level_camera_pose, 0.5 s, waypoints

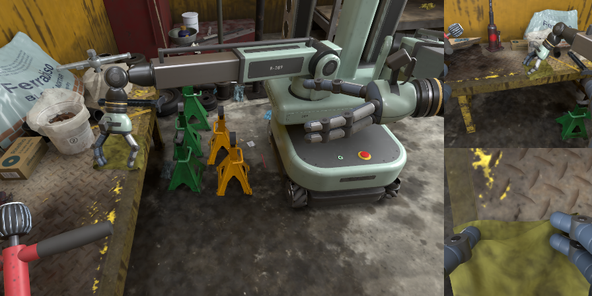R -343 556 554, -12 84 -53, -99 -9 8, 67, tips 0 -45 145, 12 38 147, -12 39 146. L 147 265 388, -96 18 20, 20 0 98, 126, tips 0 75 145, 12 -74 147, -12 -74 147. Camera 1024, -3 68 73, 100 4 0
R414639388488584447401491508067t500500500i500500500m500500500 L537566347404518520520500598126t500500500i500500500m500500500

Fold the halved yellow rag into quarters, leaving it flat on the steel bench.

R413639387495584445400492498040t500513499i500490499m500491500
